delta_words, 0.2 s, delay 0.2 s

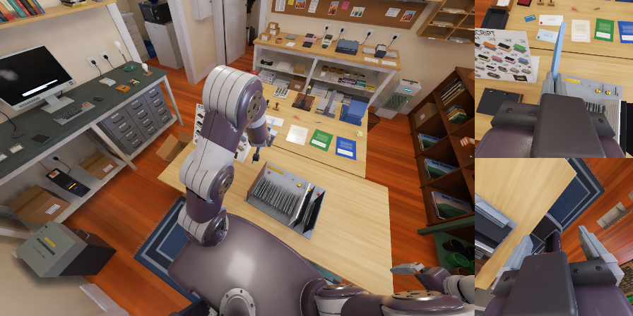R 521 610 -37, 1 100 0, 39 0 -92, 94. L 130 550 531, 25 69 68, 88 13 -46, 7. Base. Head 33 54. Camera 916, 0 81 59, 100 0 0

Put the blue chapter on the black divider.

R right 0 L left 101 down 16 away 58 tipaway 11 cw 6 tipleft 13 close 7 B500500500
